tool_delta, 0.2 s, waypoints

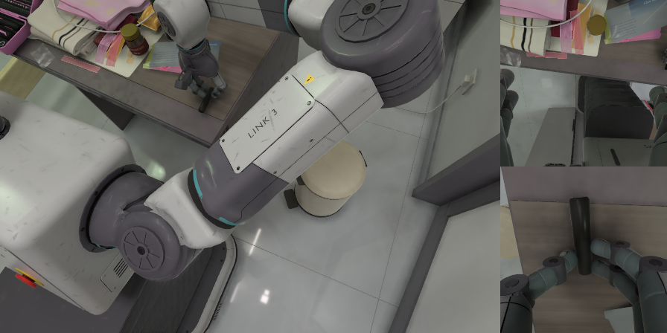R -156 604 443, 0 100 0, -92 0 39, 11, tips 0 -14 145, 12 14 146, -12 14 146. L -417 299 571, 0 100 0, 92 0 -39, 126, tips 0 75 145, 12 -74 147, -12 -74 147. Camera 1402, -8 93 36, 100 9 0

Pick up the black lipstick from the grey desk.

R500500497500500500489t500512495i500489496m500490496 L500500500500500500500
